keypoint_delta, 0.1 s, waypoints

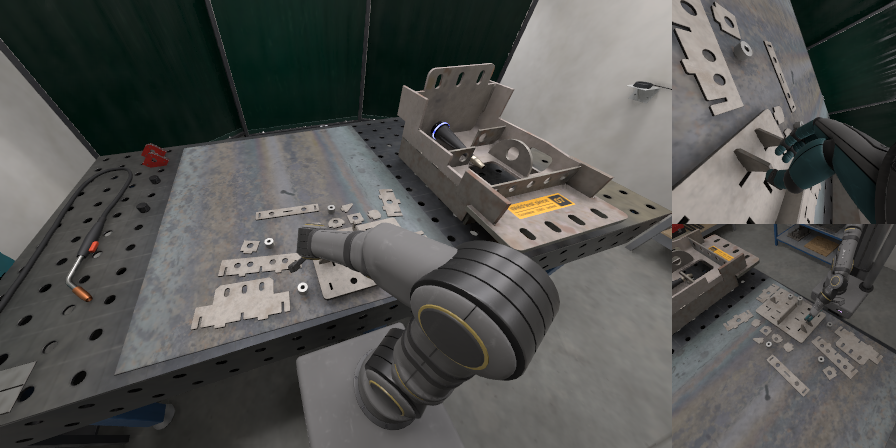R -28 537 403, 33 94 10, -30 0 95, 20, tips 13 23 104, 18 56 105, 3 56 105. Base. Camera 628, 0 73 69, 100 0 0

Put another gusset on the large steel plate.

R496530502499500504502500496t500501500i500500500m500499500
